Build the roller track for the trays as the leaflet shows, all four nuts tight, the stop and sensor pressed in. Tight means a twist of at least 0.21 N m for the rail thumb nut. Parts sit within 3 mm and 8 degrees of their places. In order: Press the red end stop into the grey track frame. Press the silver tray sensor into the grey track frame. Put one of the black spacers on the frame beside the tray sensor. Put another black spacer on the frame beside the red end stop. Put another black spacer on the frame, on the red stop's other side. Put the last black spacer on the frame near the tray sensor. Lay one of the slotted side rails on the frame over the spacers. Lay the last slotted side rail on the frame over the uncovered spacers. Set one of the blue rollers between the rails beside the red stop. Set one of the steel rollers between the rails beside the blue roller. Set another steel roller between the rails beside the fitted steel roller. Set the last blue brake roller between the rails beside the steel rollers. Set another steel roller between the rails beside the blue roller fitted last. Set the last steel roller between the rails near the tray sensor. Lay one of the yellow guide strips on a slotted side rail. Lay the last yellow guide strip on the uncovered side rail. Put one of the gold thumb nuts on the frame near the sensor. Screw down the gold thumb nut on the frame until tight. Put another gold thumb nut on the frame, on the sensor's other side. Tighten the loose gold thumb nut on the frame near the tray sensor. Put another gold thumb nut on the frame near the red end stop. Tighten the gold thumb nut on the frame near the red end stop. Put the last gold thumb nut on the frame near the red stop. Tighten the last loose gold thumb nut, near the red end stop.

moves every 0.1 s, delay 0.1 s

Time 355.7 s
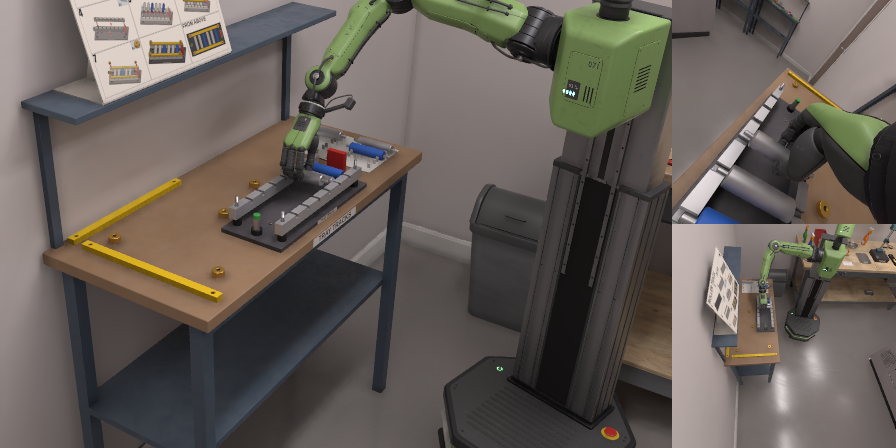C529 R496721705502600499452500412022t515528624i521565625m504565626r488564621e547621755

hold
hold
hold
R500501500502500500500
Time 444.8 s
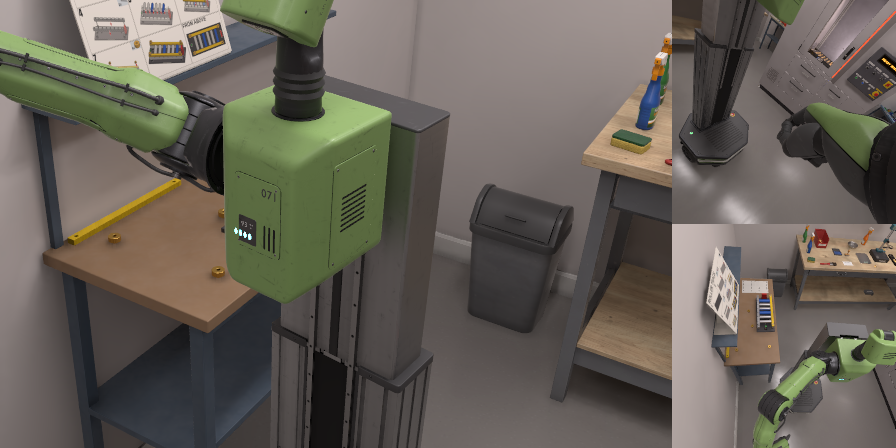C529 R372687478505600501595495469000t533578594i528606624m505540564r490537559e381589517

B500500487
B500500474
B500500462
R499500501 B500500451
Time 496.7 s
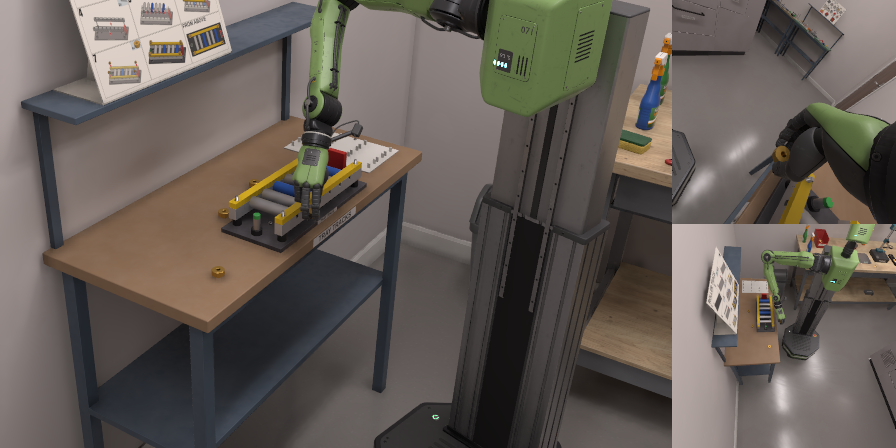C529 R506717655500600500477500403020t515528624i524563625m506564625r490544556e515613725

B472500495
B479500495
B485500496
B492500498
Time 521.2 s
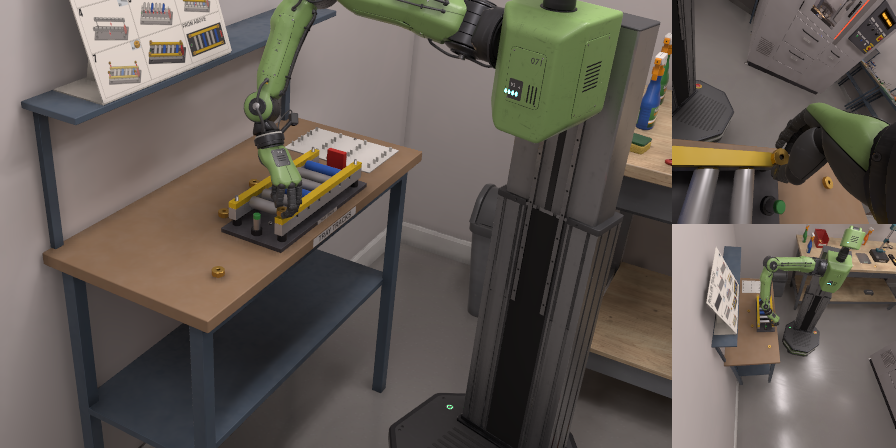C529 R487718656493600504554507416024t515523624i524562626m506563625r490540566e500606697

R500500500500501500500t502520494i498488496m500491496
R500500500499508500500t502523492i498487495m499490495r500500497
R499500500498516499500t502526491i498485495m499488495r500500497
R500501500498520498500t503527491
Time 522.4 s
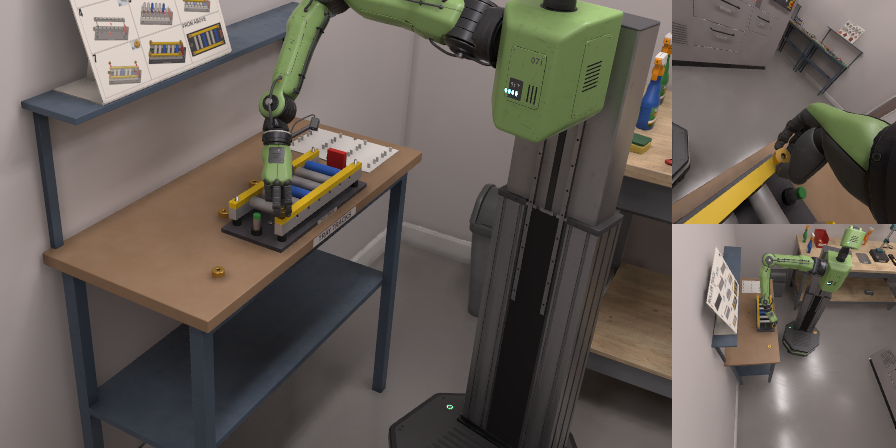C529 R486719656508600496491497400017t510528623i525558625m503562624r490542557e508614716

R497500499499518491500
R498500499499511494500
Rt513536484i495481491m502483492r500501500
hold
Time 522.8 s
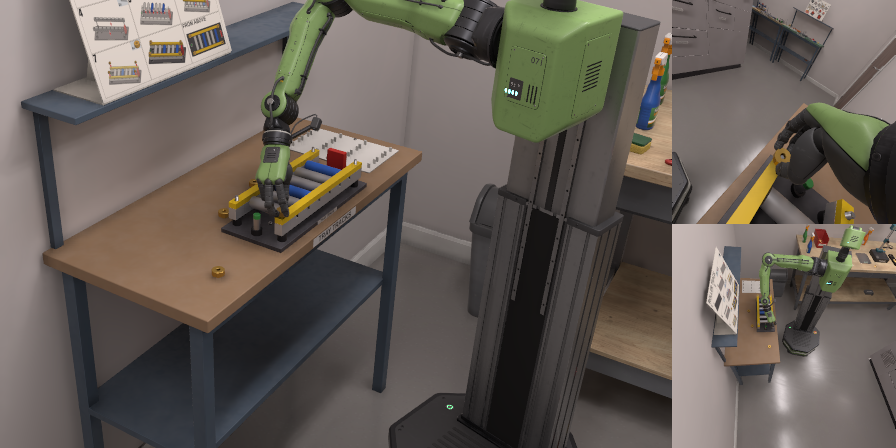C529 R486719656517598492472497404016t510528623i525558625m503562624r490543556e509615718

hold
Rt508520494i498490496m500491496
Rt500501500i501500500m499500500r500499500
Rt500499500i501501500m499501500
Rt500498500i500503500m499503500
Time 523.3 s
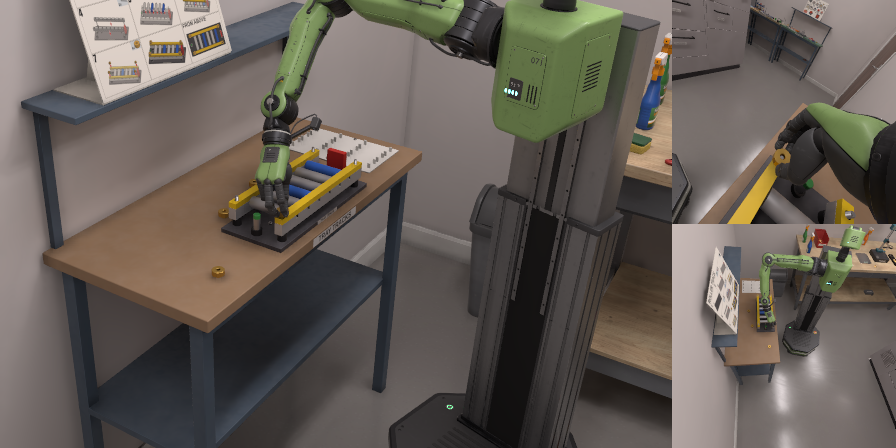C529 R486719655517598492471497404021t509525624i525560626m505563624r490543556e509615718

Rt501498500i500504500m499504500
Rt502494500i500511500m500508501r500499502
Rt504493501i500511500m501507501r500499505
Rt504497501i499508500m502505501r500499505
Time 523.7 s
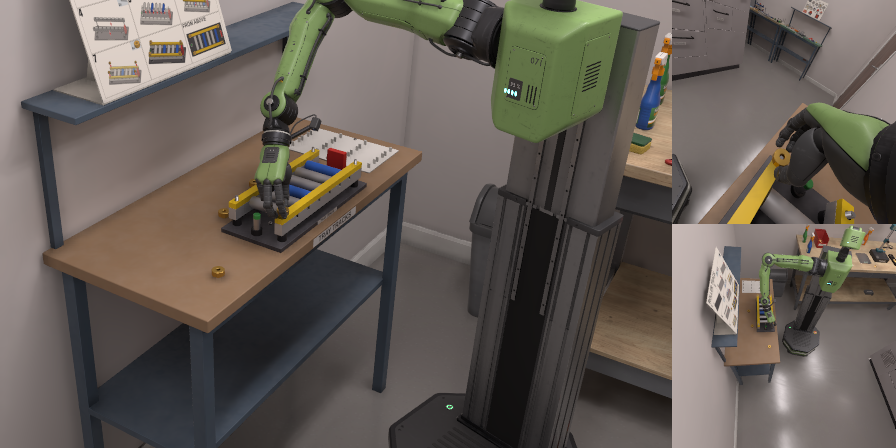C529 R486719655517598492471497404035t511520624i525570625m504570625r490541558e509615718

Rm502503500r500499506
R500501500t502502500r500499505
R500500501501494502500
R501498502502482505500r500500502
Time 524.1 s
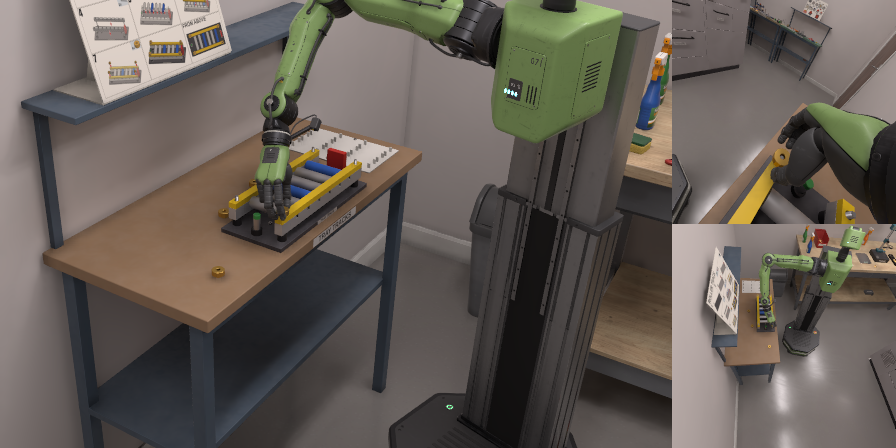C529 R486719656517598493474497403038t514520624i524573626m506573625r490540565e509615717

R502498502503474508500
R502499501504471509500
R502499500503471509500
R502499499502472508500
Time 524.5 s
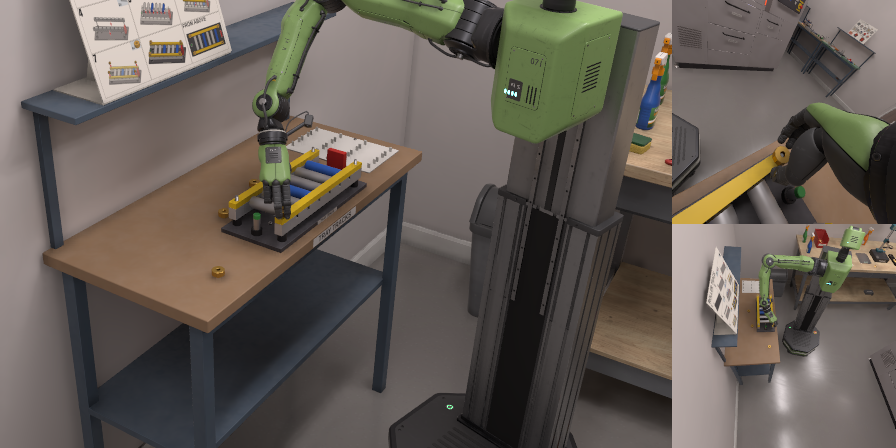C529 R486718657505600502515501401038t515520624i524573626m506573625r490540566e504610708

R502499498502472508500
R502500497502472508500
R502501497501478505500t500505500i500495500m500495500
R501501498500489502500
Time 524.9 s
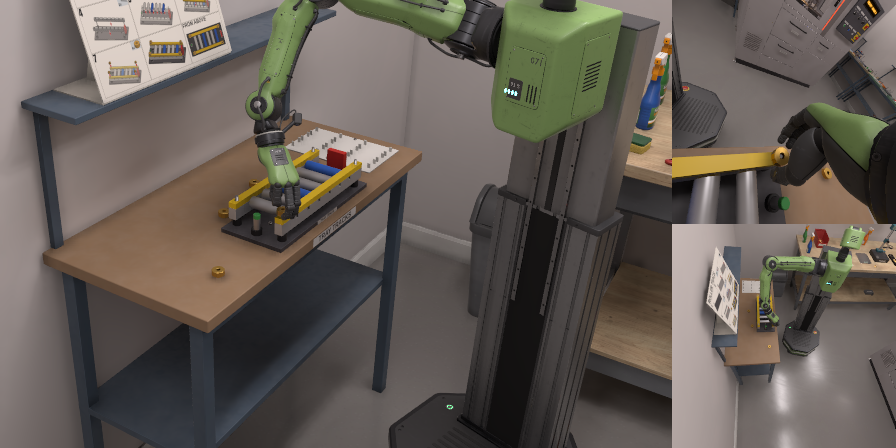C529 R486719656493600505551507414035t515521624i524572626m506572625r490540566e500606698

Rt500505500i500494500m500495500
R500500501t500499500i500494500m500495500
Ri500494500m500495500
Ri500494500m500495500
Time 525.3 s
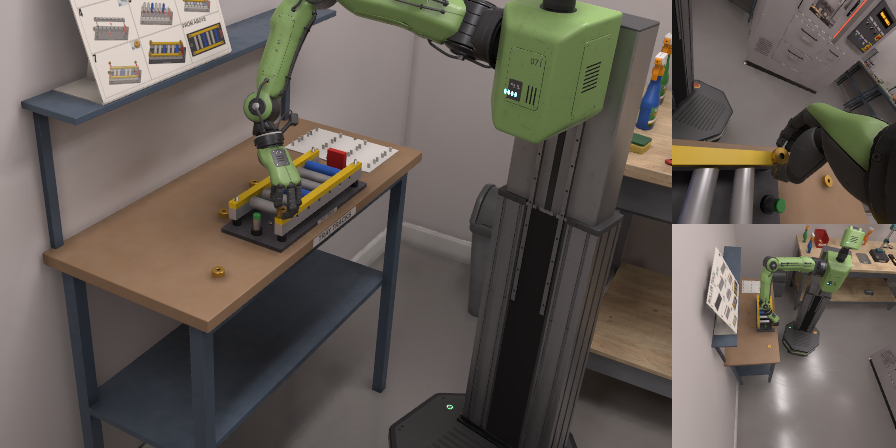C529 R486719656493600504553507415026t515523624i524564626m506565625r490540566e500607697

Ri500494500m500495500
Ri500499500m500495500
Rt501505499i499497499m500498499
Rt502520495i498490496m500492496r500500498
Rt504534488i497483493m499485492r500500497
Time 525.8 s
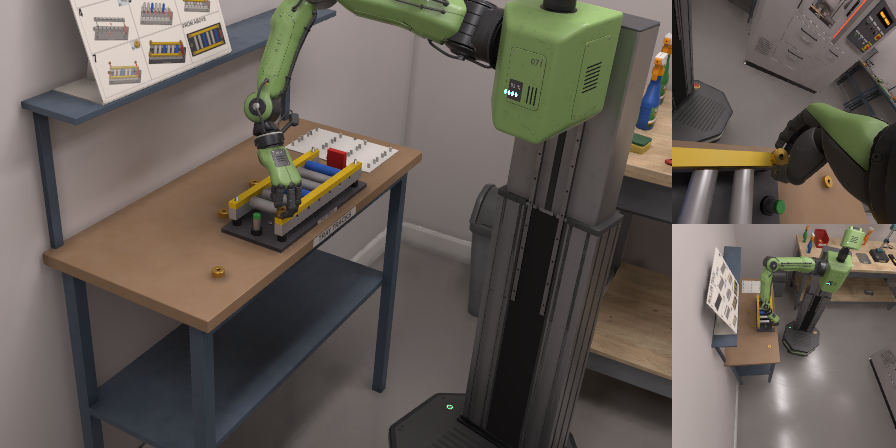C529 R486719655493600504553507415022t515524624i524561626m506562626r490540566e500607697

R500500501t504538484i497479491m499482490r500500497
R500500501500504500500r500500497
R501500500499509500500t504537484i495479491m499480490r500500497
R501500501499513499500r500500497
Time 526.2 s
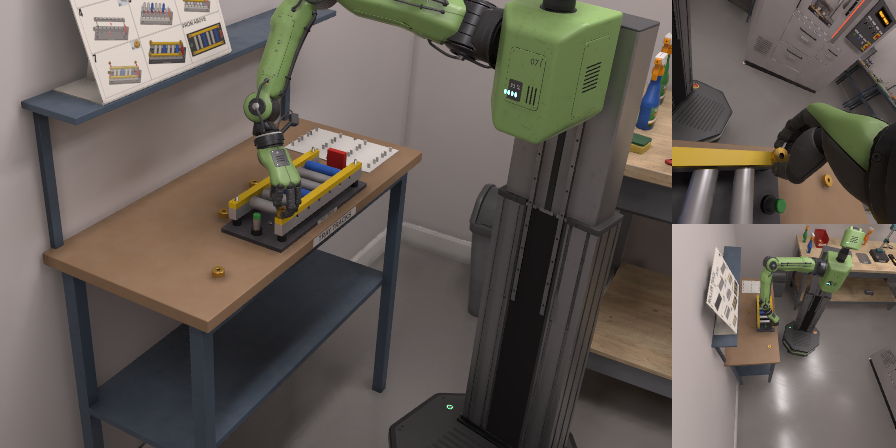C529 R486719655493600504549507413018t515527624i526560625m508562625r490540562e501607700

R501500501498515498500r500501497
R499501500498515498500
R498501500498515498500t510539483r500501498
R497501500498515498500
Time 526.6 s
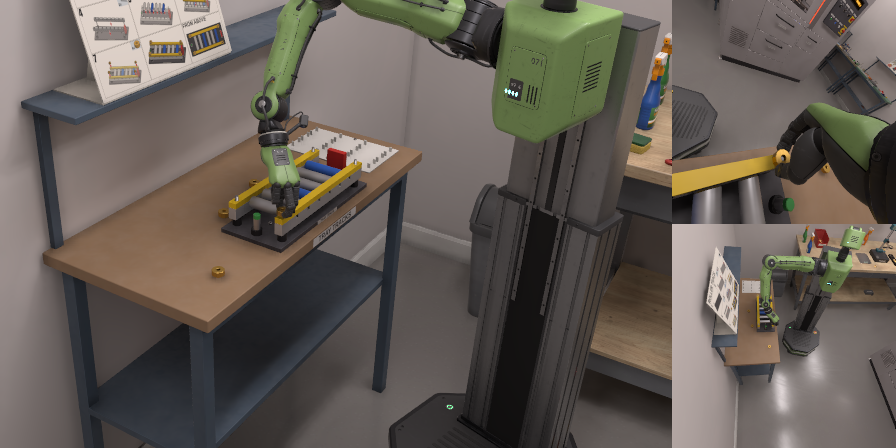C529 R487719656497600502531503405019t509526624i520559625m510562625r490541558e503609707

R497501500498515497500t514539483i500482492m495479489r500501498
R497501500498515497500
R497501500498515496500t517539483r500501499
R498501500498515495500
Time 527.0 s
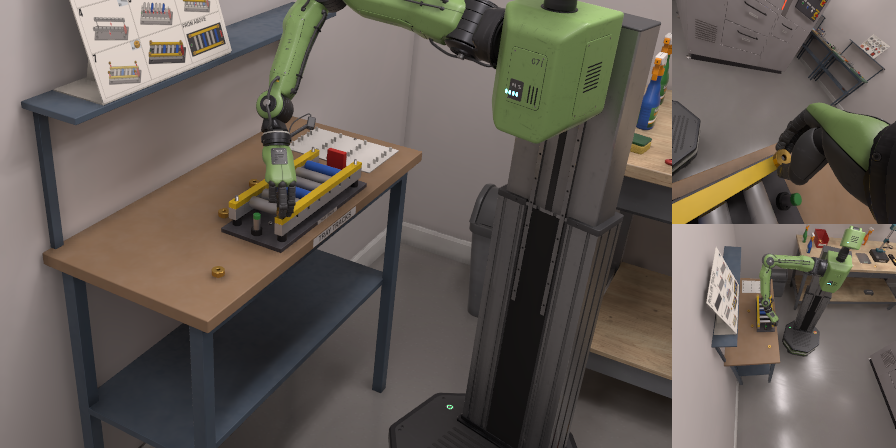C529 R487719656501600499510499401017t507528623i524558625m504562625r490542556e506612712

R498501500498515495500
R498500499498514494500t518537483m501481490
R498500499499514493500
R498500499499514493500t519537484i495481492m503483492
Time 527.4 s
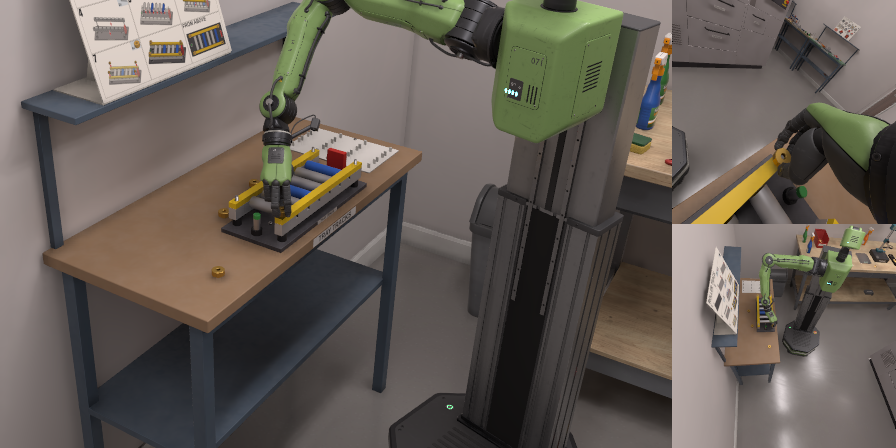C529 R486719656509600496490497401014t507529622i525559625m500559624r490543556e508614716

R498500498499514493500i495480491m506486493
R499500499499512494500
Rt518536483i496477489m502484492
hold
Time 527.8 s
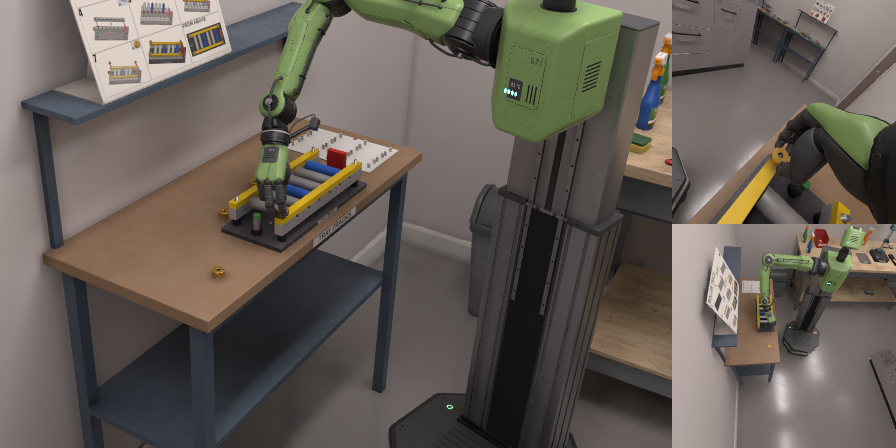C529 R485719656516598493473497404016t510528623i525561626m506559624r490543556e509615718

hold
hold
Rt509520494i502485495m500492496
Rt500501500i501500500m500501500
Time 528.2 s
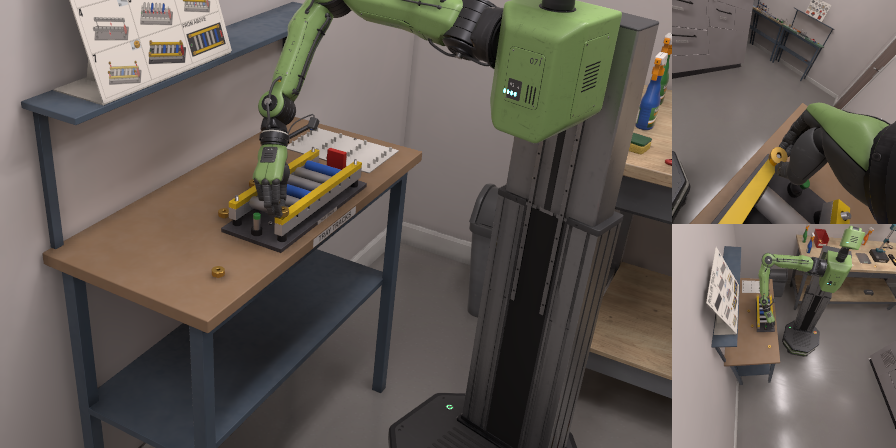C529 R485719656516598493473497404017t511528623i518562626m506558624r490543556e509615718

Rt500499500i500502500m500502500
Rt501498500i499503500m500503500
Rt502497500i499503500m500504500
Rt503494500i500507500m501510500r500499502
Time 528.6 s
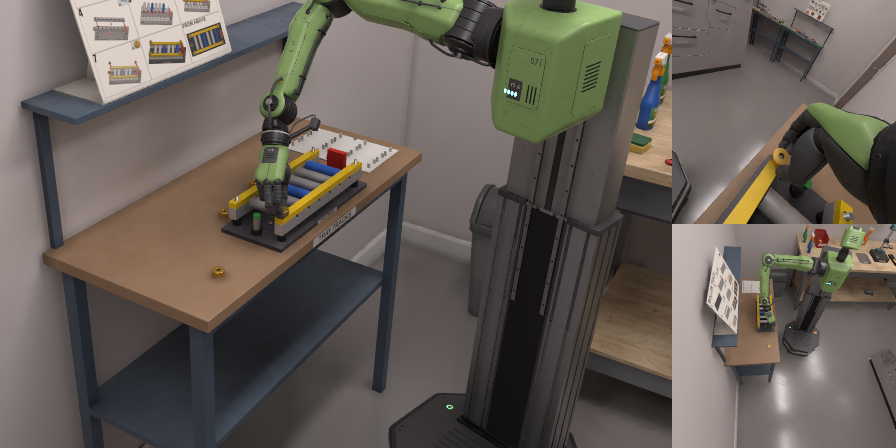C529 R486719655517598492473497404025t510524623i518565626m506562624r490543556e509615718

R501500500t504493501i502508500m501513501r500499505
Rt504497501m501509501r500499505
Ri503503500r500499506
Rt501502500r500499505
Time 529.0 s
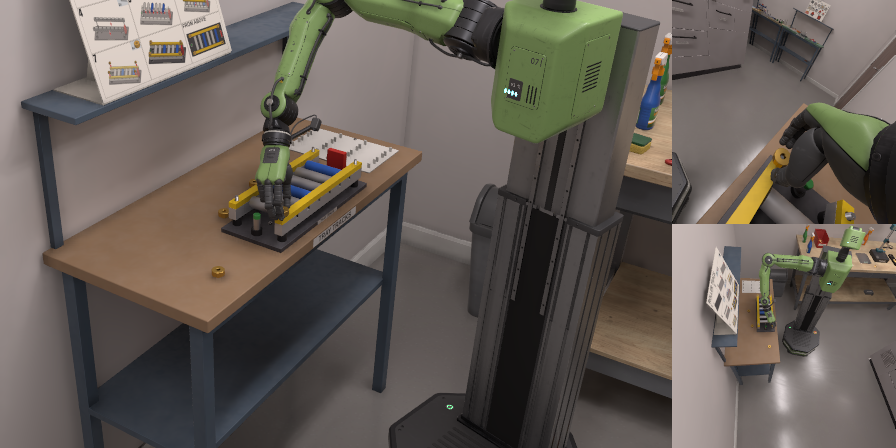C529 R486719656517598492473497404039t514519624i520573626m506574625r490541562e509616718

R500499500501494502500i503500499r500499504
R501498501502482505500
R502498501503474508500i502500500
R502499501503472509500
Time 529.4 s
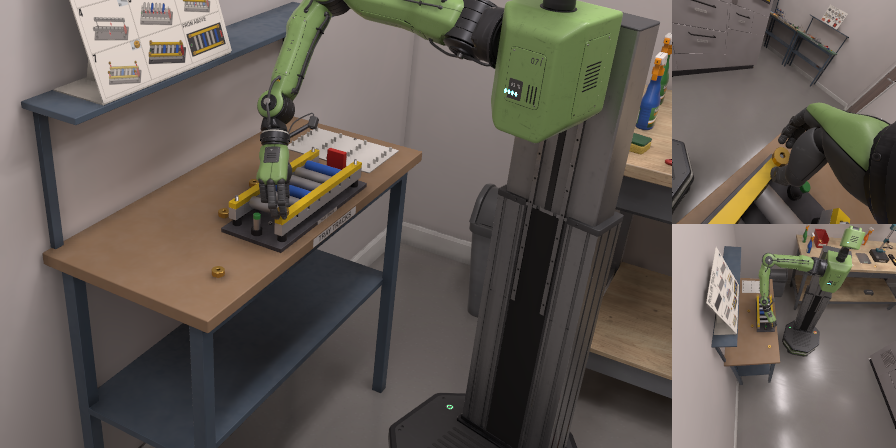C529 R486719656511599498495499400038t515520624i523573625m507574625r490540566e506612713

R502499500503472508500
R502499500502472508500
R502500498502472507500
R502501498502473507500
